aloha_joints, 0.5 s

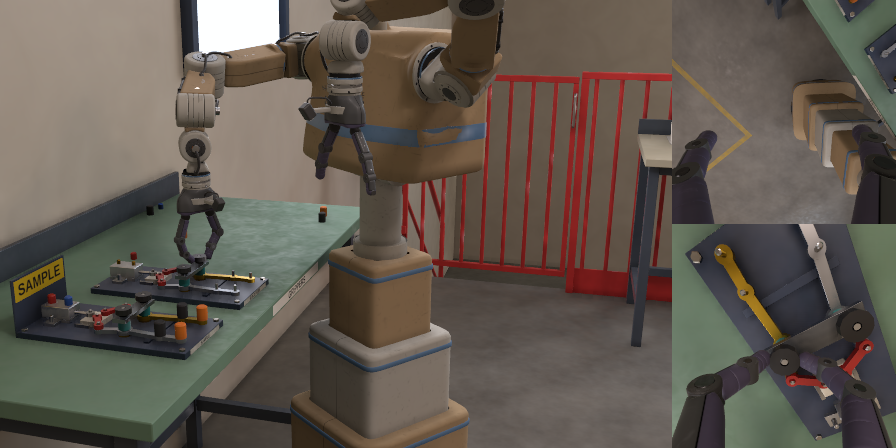R joints 87 -1 -106 64 -75 3 150, 426 -85 927, 0 0 -100, 99 11 0, 25, tips 0 -21 146, 0 21 147. L joints 143 42 -127 118 -73 33 -111, 338 315 1153, 0 0 -100, 0 -100 0, 126, tips 0 75 146, 0 -74 147. Torso joints 595. Base. Camera 1175 1456 1472, -56 -78 -27, -81 58 0
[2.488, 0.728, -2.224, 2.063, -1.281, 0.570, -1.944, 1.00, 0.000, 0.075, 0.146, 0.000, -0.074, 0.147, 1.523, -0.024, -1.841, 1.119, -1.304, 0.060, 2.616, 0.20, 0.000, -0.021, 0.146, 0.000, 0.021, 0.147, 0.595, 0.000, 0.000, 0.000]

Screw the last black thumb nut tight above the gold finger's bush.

[2.488, 0.726, -2.224, 2.060, -1.282, 0.571, -1.945, 1.00, 0.000, 0.075, 0.146, 0.000, -0.074, 0.147, 1.625, -0.050, -2.046, 1.192, -1.137, 0.208, 1.777, 0.27, 0.000, -0.026, 0.146, 0.000, 0.025, 0.147, 0.595, 0.000, 0.000, 0.001]
